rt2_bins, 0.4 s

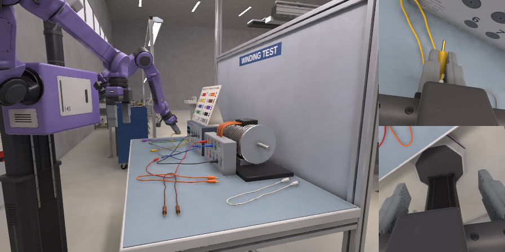R 350 -78 259, 0 0 -100, 0 -100 0, 94. L 428 580 109, 44 36 -82, 63 -78 0, 11. Base. Camera 708 -796 351, -14 98 -14, 99 14 -1

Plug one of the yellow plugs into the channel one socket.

0 128 128 128 128 128 128 0 152 138 132 128 128 88 255 128 128 128
